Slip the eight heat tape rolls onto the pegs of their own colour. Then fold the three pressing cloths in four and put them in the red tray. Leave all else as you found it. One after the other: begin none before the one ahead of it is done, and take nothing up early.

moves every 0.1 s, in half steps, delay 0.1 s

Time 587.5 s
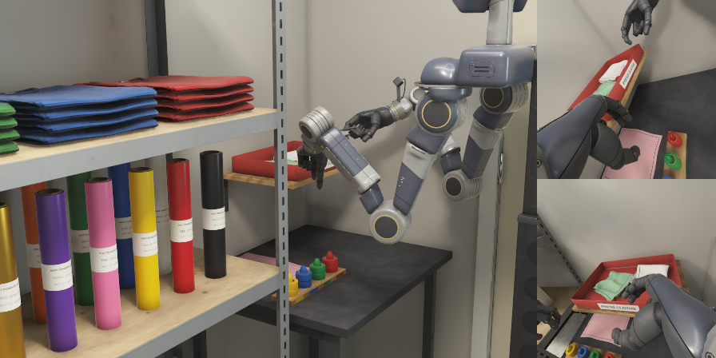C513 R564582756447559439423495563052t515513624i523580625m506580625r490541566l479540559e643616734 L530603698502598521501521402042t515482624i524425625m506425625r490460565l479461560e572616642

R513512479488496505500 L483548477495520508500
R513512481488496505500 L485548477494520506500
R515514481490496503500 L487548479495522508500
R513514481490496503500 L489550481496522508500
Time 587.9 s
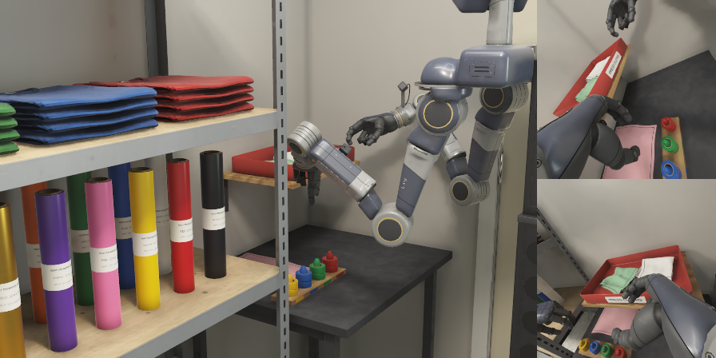C513 R566584751446552433421498562052t515513624i523580625m506580625r490541566l479540559e647618729 L526614693500598517484517403042t515482624i524425625m506425625r490460565l479461560e573616639

R511516481488498505500 L491552483496522508500
R509516483488498507500 L489556489494522506500
R507518486490498507500 L488560497492520506500
R503518488490500507500 L484560505492518504500
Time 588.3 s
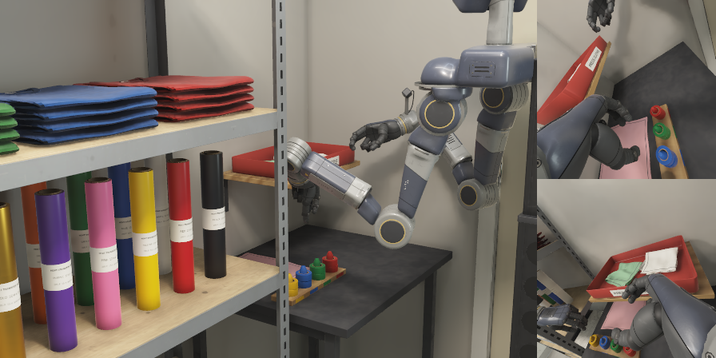C513 R568588748446544429420500560052t515513624i523580625m506580625r490541566l479540559e651620723 L523626690497599514467513407042t515482624i524425625m506425625r490460566l479461560e573617638

R503520490490500507500 L481562509494518504500
R502520492490500507500 L480560507494518504500
R502518494490500507500 L482558505494518504500
R502518494490500507500 L483558509494518504500
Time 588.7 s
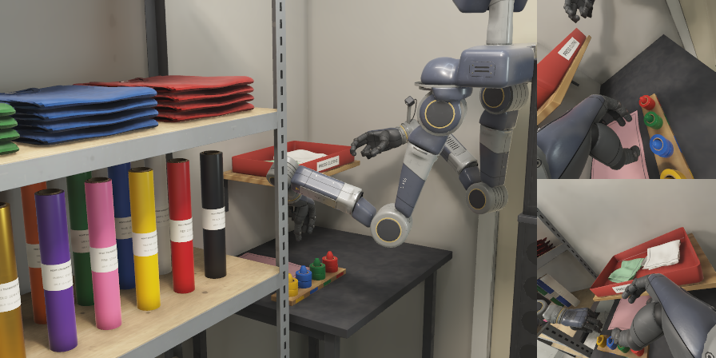C513 R568592746444536426420500560052t515513624i523580625m506580625r490541566l479540559e656621717 L518640692496599510454507412042t515482624i524425625m506425625r490460566l479461560e570615638

R502520494490500507500 L481560515496516504500
R502518494490500507500 L480554525496512504500
R504518494490500507500 L480546533496508504500
R504518496490500507500 L480542539498506504500
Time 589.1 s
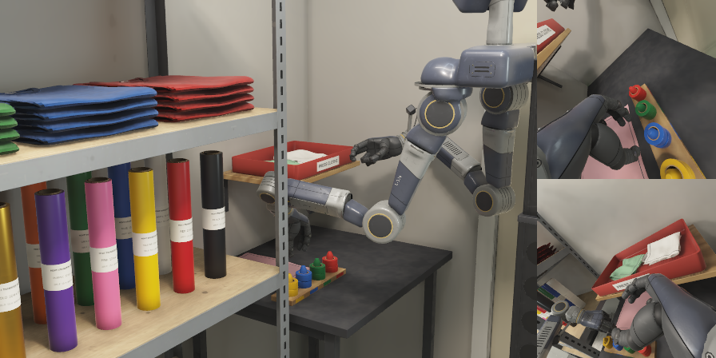C513 R568595744442528423420500560052t515513624i523580625m506580625r490541566l479540559e659621713 L514652696495600507444503417042t515482624i524425625m506425625r490460566l479461560e565613641

R504518496490500507500 L481542543498506502500
R502516494492500506500 L480538541498506502500
R502514494492500506500 L480534533
R502512496494500504500 L486526525500502502500
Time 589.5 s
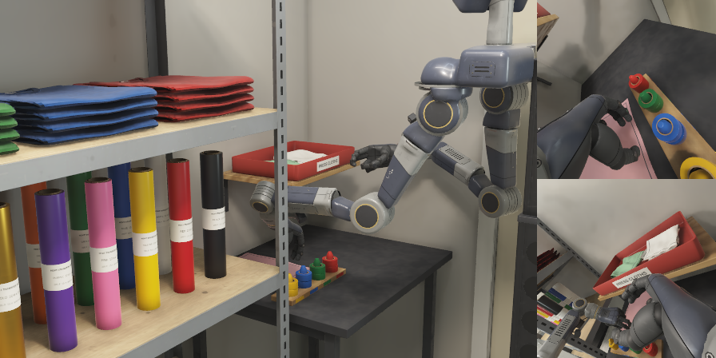C513 R568599743441520422420500560052t515513624i523580625m506580625r490541566l479540559e662621710 L509662705494600505440500420042t515482624i524425625m506425625r490460566l479461560e558608646

R504510496496500502500 L491518519500502502500
L497508510
R502500498 L502502502
hold
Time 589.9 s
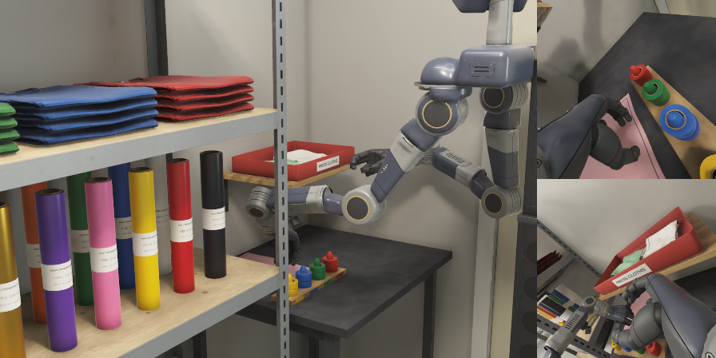C513 R568601743441517421420501560052t515513624i523580625m506580625r490541566l479540559e663621709 L507665709493600505440500420042t515482624i524425625m506425625r490460566l479461560e556606648

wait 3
R502500500
L502498500
hold
R502500500
hold
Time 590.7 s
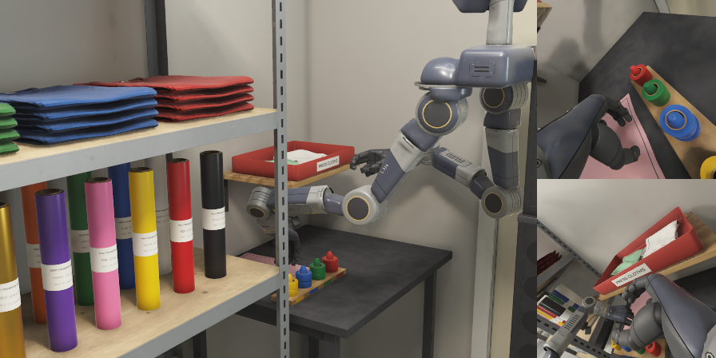C513 R568601743441517421420501560052t515513624i523580625m506580625r490541566l479540559e663621709 L507665709493600505440500420042t515482624i524425625m506425625r490460566l479461560e556606648

hold
L500502502
L498508504
L498514506502500498500
R502498500 L498518508502500496500
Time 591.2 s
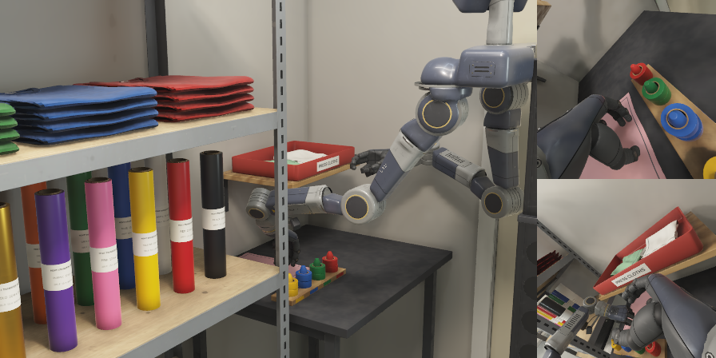C513 R568601743441517421420501560052t515513624i523580625m506580625r490541566l479540559e663621709 L507667710494600506440501420042t515482624i524425625m506425625r490460566l479461560e555605649

L496518508502500496500
L496518506502500498500
L498520504
L500522504502500500500
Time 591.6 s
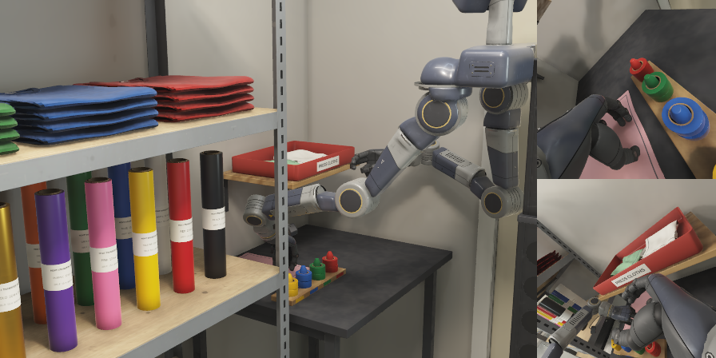C513 R568601743441517421420501560052t515513624i523580625m506580625r490541566l479540559e663621709 L506672711496600506440503420042t515482624i524425625m506425625r490460566l479461560e552601652

L500518502
L502514500
L502510500
L502508500
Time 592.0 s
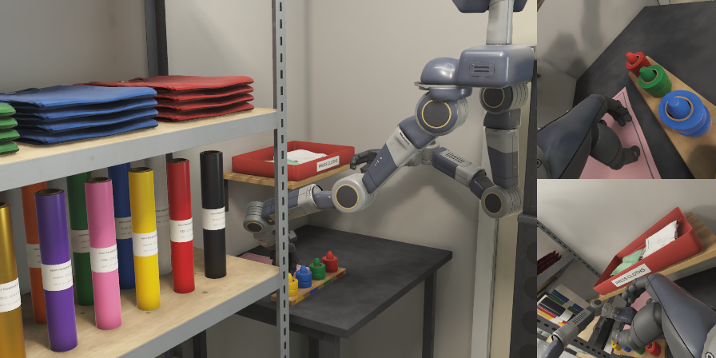C513 R568601743441517421420501560052t515513624i523580625m506580625r490541566l479540559e663621709 L506676712496600507440503420042t515482624i524425625m506425625r490460566l479461560e550599653

L502504498
hold
hold
L504504498
L504506496
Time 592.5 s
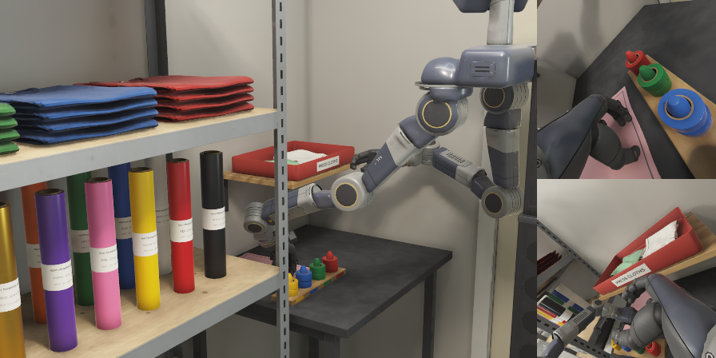C513 R568601743441517421420501560052t515513624i523580625m506580625r490541566l479540559e663621709 L505676712496600507440503420042t516482624i524424625m506425625r490460566l479461560e550599654

hold
L504508496t499500501
hold
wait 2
Lt499495500i500505500m500505500
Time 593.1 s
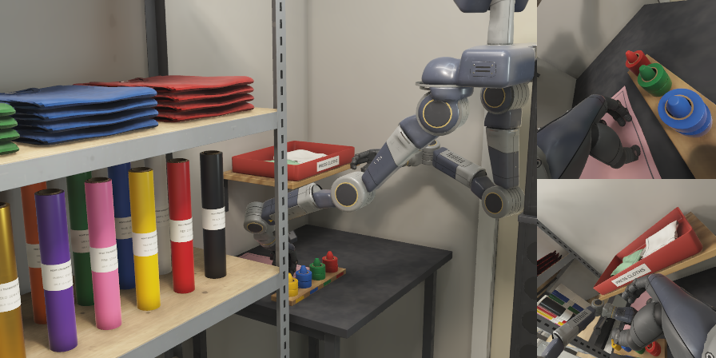C513 R568601743441517421420501560052t515513624i523580625m506580625r490541566l479540559e663621709 L505676712495600507440503420041t516481625i524424625m506425625r490460566l479461560e549599654

hold
Lt499495500i500505500m500505500
Lt499494500i500505500m500505500
Li500505500m500505500
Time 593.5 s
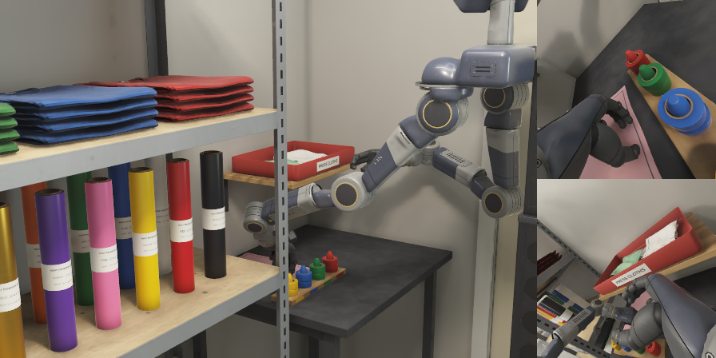C513 R568601743441517421420501560052t515513624i523580625m506580625r490541566l479540559e663621709 L505676712495600506440502420033t516479625i524431625m506431625r490460566l479461560e549599654

Lt499494499i500505500m500505500
Lt499492499i500505500m500505500
Li500505500m500505500
Li500505500m500505500
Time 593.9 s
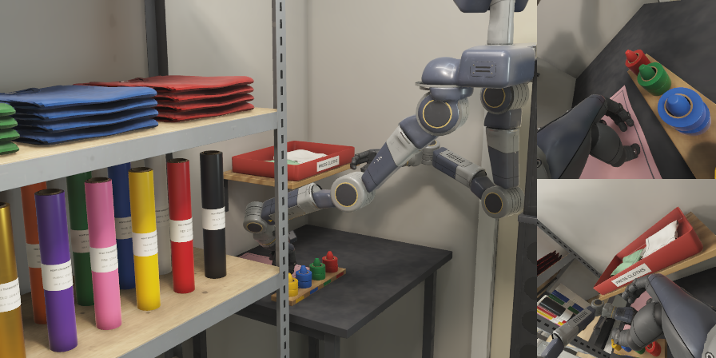C513 R568601743441517421420501560052t515513624i523580625m506580625r490541566l479540559e663621709 L505676712495600506440502420027t516479625i524436626m506438625r490460566l479461560e549599654

Li500506500m500505500
Li499507500m500505500
Lt499491499i499502499m500505500
Lt500493500m500505500
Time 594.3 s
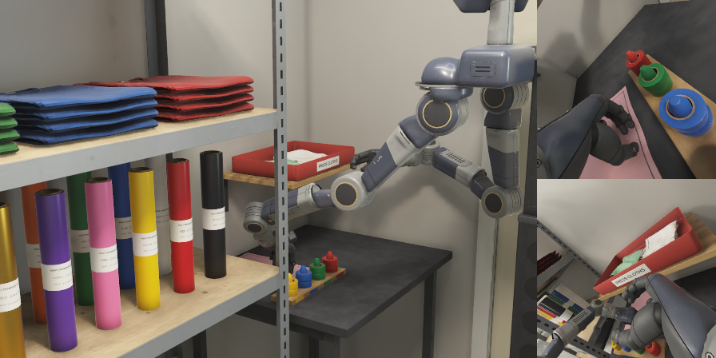C513 R568601743441517421420501560052t515513624i523580625m506580625r490541566l479540559e663621709 L506676712496600507440503420017t515473625i524440626m506444626r490460566l479461560e549598654

Lt500494500m500506500
Lt500494500m500506500
Lt500493500m500506500
Lt500492499m500505499
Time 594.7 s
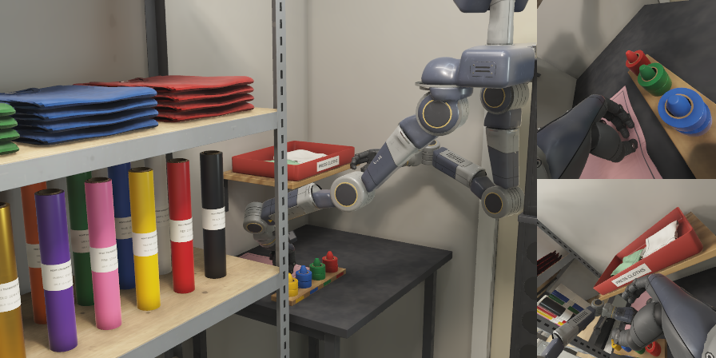C513 R568601743441517421420501560052t515513624i523580625m506580625r490541566l479540559e663621709 L505676712495600507440503420010t515470625i523439625m506451626r490460566l479461560e549598654

Lt500492499
Lt500491499
Lt500491499
L508510500t500490499
L508506500t500489498
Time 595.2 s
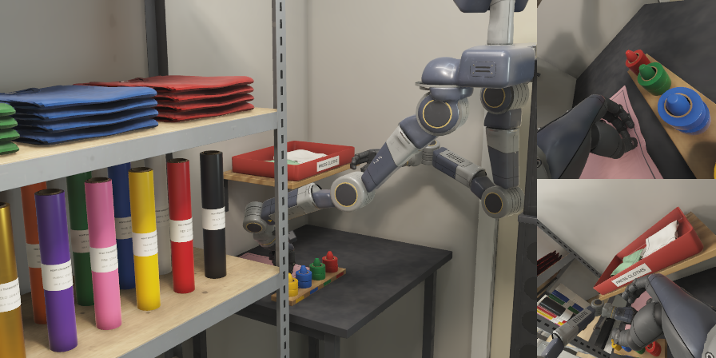C513 R568601743441517421420501560052t515513624i523580625m506580625r490541566l479540559e663621709 L505675712495600507440502420006t515467626i523439625m506454625r490460566l479461560e549598654

L510498499t500488498
L510490499t500487498
L508484500
L504484500
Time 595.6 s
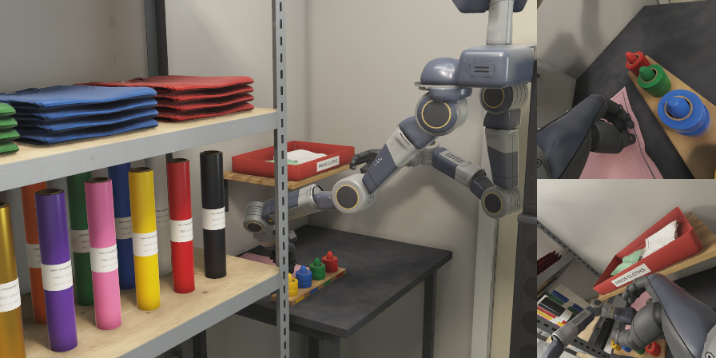C513 R568601743441517421420501560052t515513624i523580625m506580625r490541566l479540559e663621709 L506674712496600507440503420000t516459626i523439625m507452626r490460566l479461560e551601652

L504490498t500493497i500502499m499505498l500500499
Lt500489496i500505499m499507497r500500497l501500498
Lt500488495m499507496l501500497
Lm499503497r500500497
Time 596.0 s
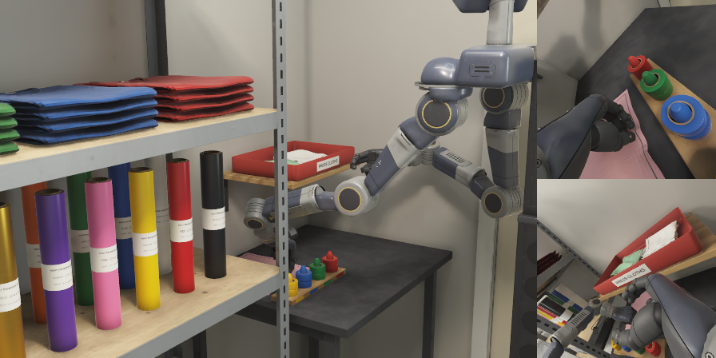C513 R568601743441517421420501560052t515513624i523580625m506580625r490541566l479540559e663621709 L506673712496600507440503420000t516457625i523442624m507452626r490460564l479461558e552601652

Lt499494497i500498500m500499498
L502498500498500498500t498514502i501486502m501483502r500500501l500500501
Lt498532502i502475501m501471501r500500502l500500502
L502498500498500498500t499537501i500472500m501469500
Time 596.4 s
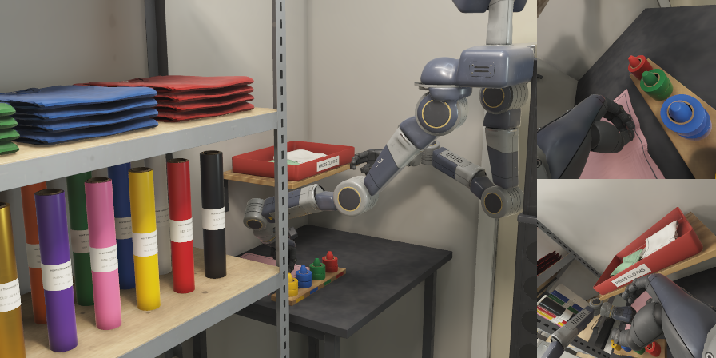C513 R568601743441517421420501560052t515513624i523580625m506580625r490541566l479540559e663621709 L506673712497600506440503420008t516461625i524434626m507441627r491460563l479461557e551600653

L504500500498500498500t500528499m499478499r500500502l500500502
L504504500498502498500m499487499r500500502
L504508498498502498500
L502508498
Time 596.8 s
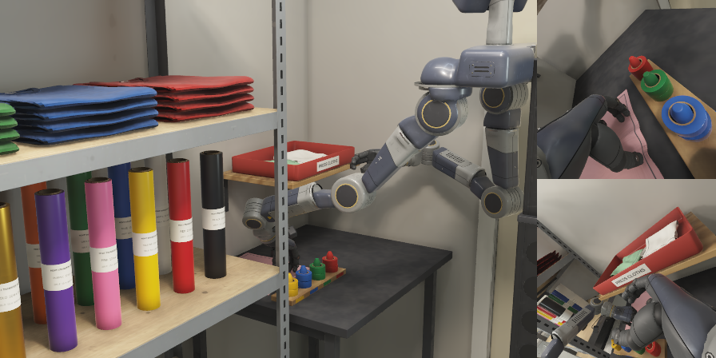C513 R568601743441517421420501560052t515513624i523580625m506580625r490541566l479540559e663621709 L506674712499600505439503421068t515495625i524411625m507413626r491460566l479461559e549598654

L502508500
L502508500
L502506498
L502504498
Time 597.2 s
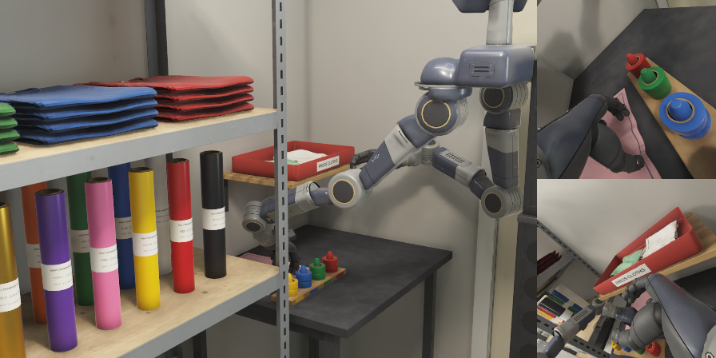C513 R568601743441517421420501560052t515513624i523580625m506580625r490541566l479540559e663621709 L506676712499600504439503421070t516496625i524411625m506411626r491460566l479461559e548596655

L502506498t499500500
hold
L504506496
Lt497499500
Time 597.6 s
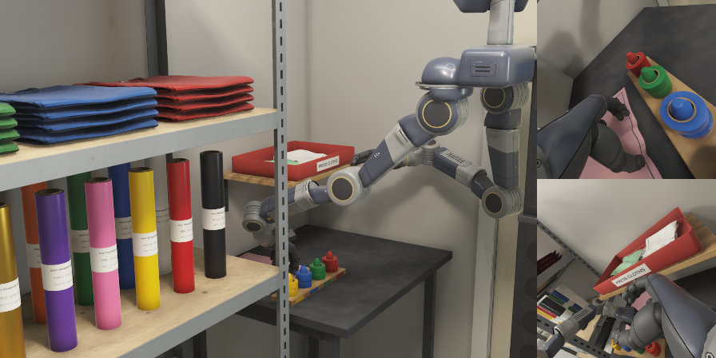C513 R568601743441517421420501560052t515513624i523580625m506580625r490541566l479540559e663621709 L506676712498600504439502420070t517496625i524411625m506411626r491460566l479461559e547596656

hold
Lt498495500i500506500m500505500
L504506496
Li500506500m500505500
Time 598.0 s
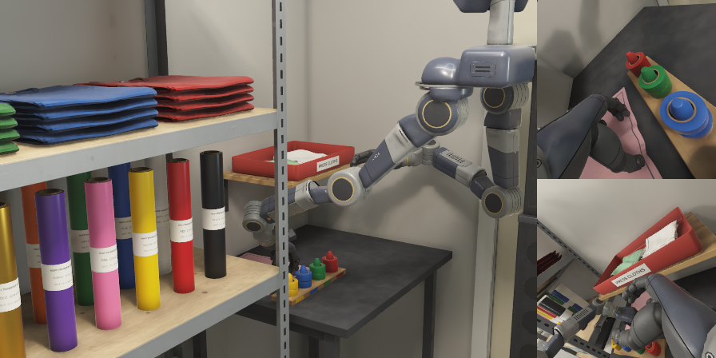C513 R568601743441517421420501560052t515513624i523580625m506580625r490541566l479540559e663621709 L506676712498600504439502420065t517495624i524415625m506415626r491460566l479461559e547596656

Lt498495500i500505500m500505500
Lt498495500i500505500m500505500
Lt498494500i500505500m500505500
Li500505500m500505500
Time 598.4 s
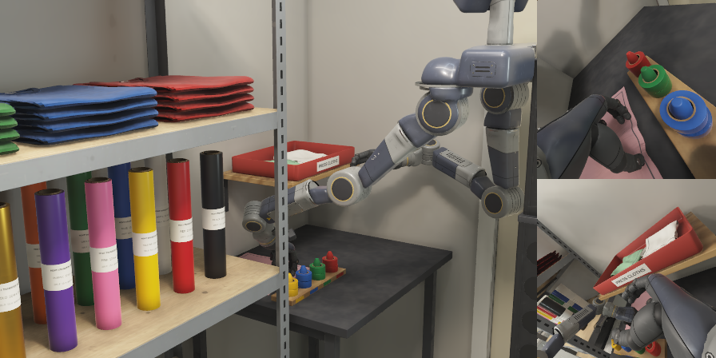C513 R568601743441517421420501560052t515513624i523580625m506580625r490541566l479540559e663621709 L506676712498600503439501420059t517495624i524421625m506420626r491460566l479461559e547596656

Li500505500m500506499
L506504498t498494500i500505500m500506499
Lt498498500i500505500m500505500
Li500505500m500504500
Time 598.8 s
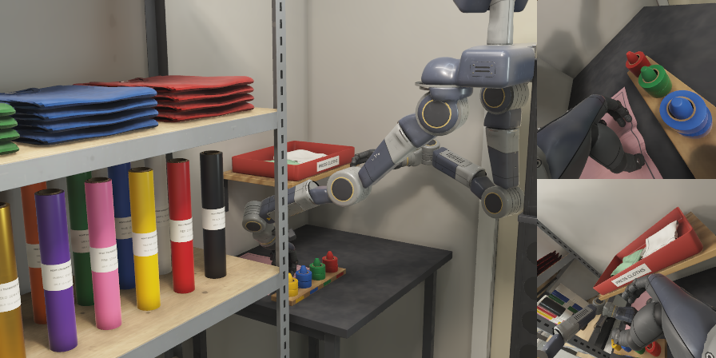C513 R568601743441517421420501560052t515513624i523580625m506580625r490541566l479540559e663621709 L506676712498600504439502420053t517495624i524426625m506427625r491460566l479461559e547596655

Li500505500m500504500
Li500505500m500505500
L504502498i500505500m500505500
Li500506500m500505500
L504504498500500500500i500507499m500505500
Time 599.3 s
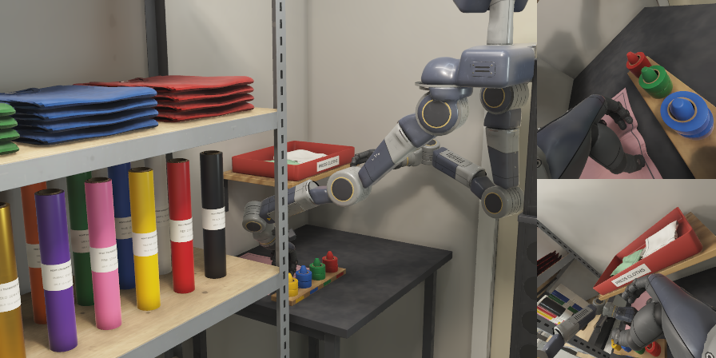C513 R568601743441517421420501560052t515513624i523580625m506580625r490541566l479540559e663621709 L506676713499600504439502420049t517496624i524430626m506434625r491460566l479461559e547596656

Li499508499m500505500
Li499503499m500505500
Lm500505500
Lm500505500
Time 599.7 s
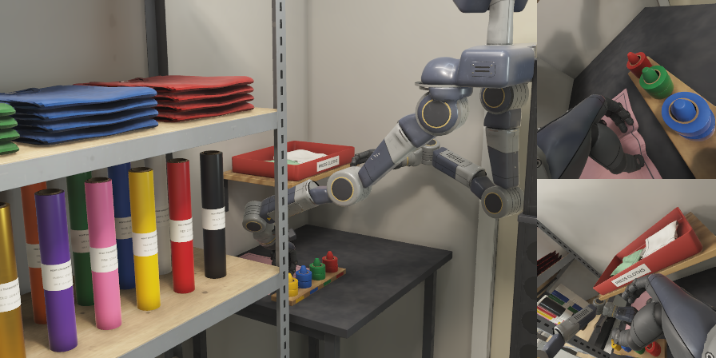C513 R568601743441517421420501560052t515513624i523580625m506580625r490541566l479540559e663621709 L506676713498600504440502420044t516495624i524432626m506440625r491460566l479461559e547596656

Li500501500m500505500
Lm500505500
Lm500505500
Lm500506500
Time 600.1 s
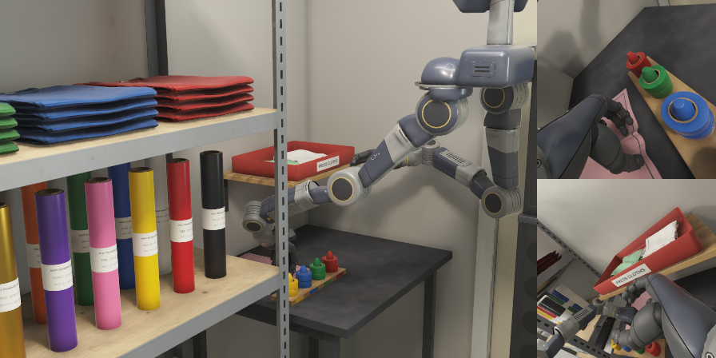C513 R568601743441517421420501560052t515513624i523580625m506580625r490541566l479540559e663621709 L506676713498600504440502420041t516495624i524432626m506446626r491460566l479461559e547596656

Lm500506499
Lt500489500i499504499m499505498
Lt501474497i499511497m499509494r499500498l500499498
Lt502462493i498516495m498514491r500500497l501500497
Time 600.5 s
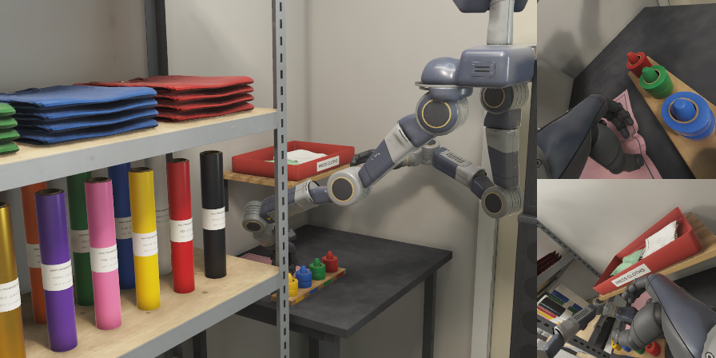C513 R568601743441517421420501560052t515513624i523580625m506580625r490541566l479540559e663621709 L506676712498600504439502420035t516493624i523435625m506451625r490460566l479461559e547596656

Lt502460490i498516495m498514492r500500497l501500497
Lt502473491i498513496m498510496r500500497l501500497
Lt501484494i498512497r500500497
Lt501489496i498511497m500503499r500500497l500500498
